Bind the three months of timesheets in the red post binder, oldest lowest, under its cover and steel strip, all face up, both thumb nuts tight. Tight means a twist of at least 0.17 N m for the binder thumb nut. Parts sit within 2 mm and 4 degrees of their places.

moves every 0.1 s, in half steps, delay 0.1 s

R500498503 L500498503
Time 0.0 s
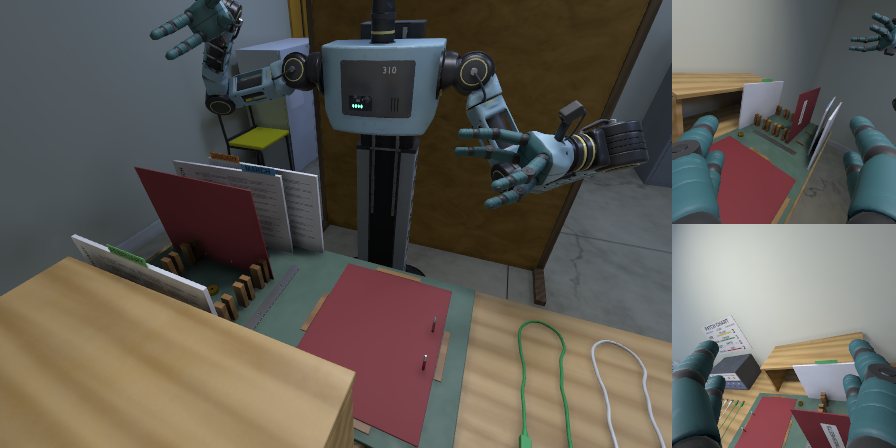C535 R430506420501507400409540502112t519434631i519566631m481566631r481434631e401557519 L550556369401507493491477597111t519566631i519434631m481434631r481566631e606595437

R500494503 L500494503
R500480503e500480500 L500480503e500482500
R502462501e500462500 L502462501e500462497
R503444502e499442502 L502444501e500446497
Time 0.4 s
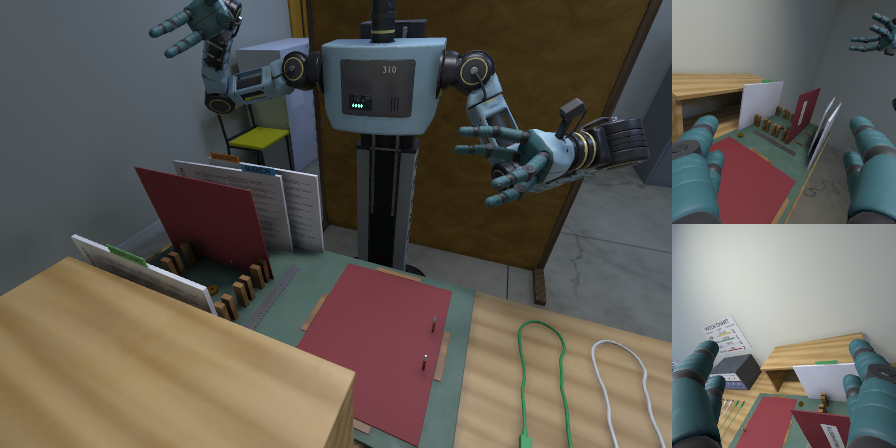C535 R430504420501507400409540502112t519434631i519566631m481566631r481434631e401556519 L550554369401507493491476597111t519566631i519434631m481434631r481566631e606594436

R502434504e498430503 L502434501e501440496
R502434504e498432503 L500434503e501440496
R500440503e499440502 L500440503e501442498
R500452503e502456497 L500452503e499448504
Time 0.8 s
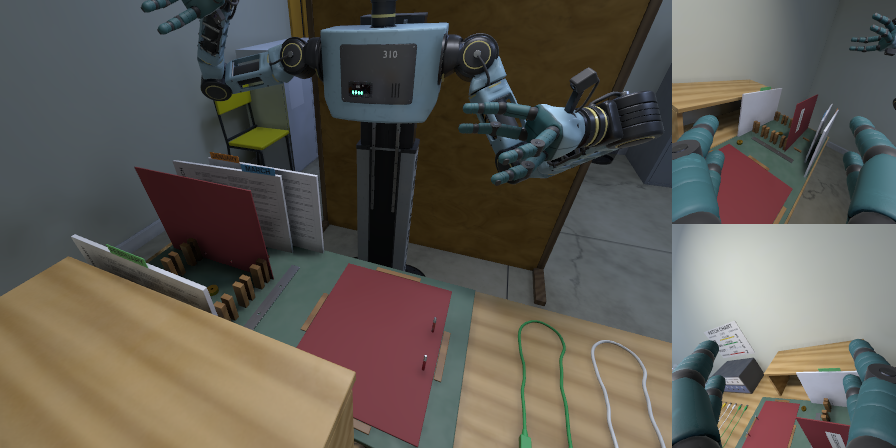C535 R430494420501507400409540502112t519434631i519566631m481566631r481434631e401546519 L550544369401507493491476597111t519566631i519434631m481434631r481566631e606586436

R500470503e502474497 L500470503e498462506
Re503488495
hold
hold
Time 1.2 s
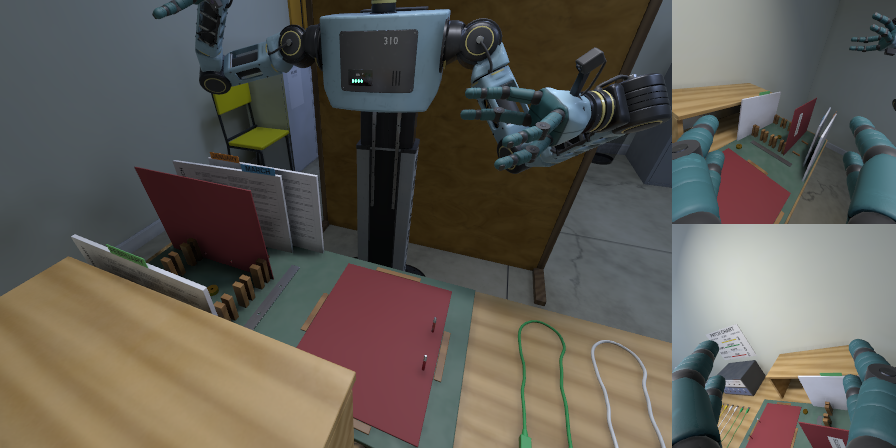C535 R430489420501507400409540502112t519434631i519566631m481566631r481434631e401541519 L550540369401507493491476597111t519566631i519434631m481434631r481566631e606579437

hold
B501503500
B506511499
B514523498
